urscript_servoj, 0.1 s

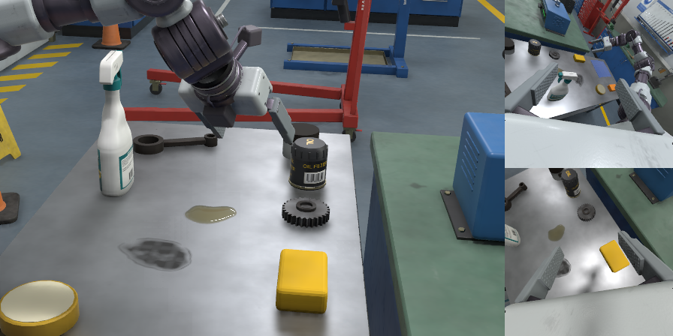R joints 55 108 -45 71 -72 40 -141, 355 -669 250, 65 25 -72, 46 -88 11, 98. L joints 106 36 -51 142 -49 -1 -20, 321 -84 452, 15 -94 -29, -91 -25 33, 104. Torso joints 656. Camera -240 -1372 601, 59 70 -41, 77 -64 3
servoj([0.9536, 1.8849, -0.7900, 1.2372, -1.2547, 0.6951, -2.4533]) # right
rq_move(15) # right
servoj([1.8575, 0.6233, -0.8878, 2.4774, -0.8573, -0.0229, -0.3550]) # left
rq_move(0) # left
set_torso([0.656])

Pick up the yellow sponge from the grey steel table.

servoj([0.6563, 1.8268, -0.5737, 1.1074, -1.2708, 0.6427, -2.5570]) # right
servoj([1.8605, 0.6238, -0.8857, 2.4753, -0.8568, -0.0177, -0.3532]) # left
set_torso([0.654])
